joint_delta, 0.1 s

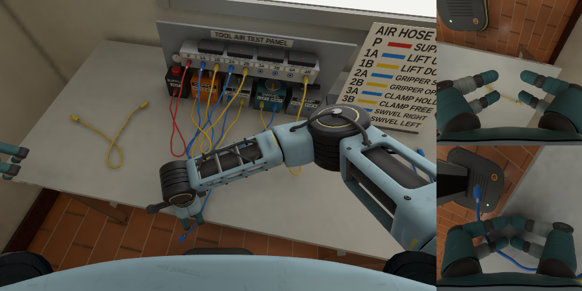R joints 67 0 -109 97 63 -75 84, 272 84 -8, 1 1 -100, 93 36 1, 1, tips 19 -8 108, 19 9 108, -19 9 108, -19 -9 108. L joints 93 110 -94 126 89 -90 -75, 304 452 191, 0 0 -100, 0 100 0, 28, tips 19 22 109, 19 -22 109, -19 -22 109, -19 22 109. Torso joints 751. Base. Head 0 60. Camera 119 3 615, 51 0 -86, 0 -100 0

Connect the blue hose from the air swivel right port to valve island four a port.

R519590470609475508498502t500499501i500501500m500501501r500499502 L500500501500500499500501t500500500i500501500m500500500r500500500 B500500500
